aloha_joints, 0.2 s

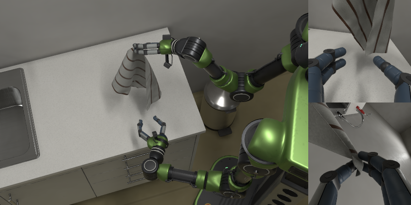R joints -24 22 125 -26 -95 -41, 658 -17 496, 89 42 -15, -21 69 70, 0, tips 0 -4 146, 12 6 147, -12 5 147. L joints 15 -3 86 82 -95 -1, 545 113 154, 75 -64 -17, -65 -76 1, 49, tips 0 34 145, 12 -33 147, -12 -33 147. Torso joints 816. Camera 148 768 1951, 21 -38 -90, -88 -48 -1
[0.255, -0.051, 1.501, 1.432, -1.654, -0.020, 0.39, 0.000, 0.034, 0.145, 0.012, -0.033, 0.147, -0.012, -0.033, 0.147, -0.412, 0.380, 2.183, -0.453, -1.656, -0.721, 0.00, 0.000, -0.004, 0.146, 0.012, 0.006, 0.147, -0.012, 0.005, 0.147, 0.816]

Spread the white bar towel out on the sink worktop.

[0.264, 0.000, 1.455, 1.415, -1.730, -0.031, 0.39, 0.000, 0.034, 0.146, 0.012, -0.033, 0.147, -0.012, -0.033, 0.147, -0.383, 0.380, 2.191, -0.456, -1.530, -1.102, 0.00, 0.000, 0.020, 0.132, 0.012, -0.013, 0.138, -0.012, -0.013, 0.138, 0.816]
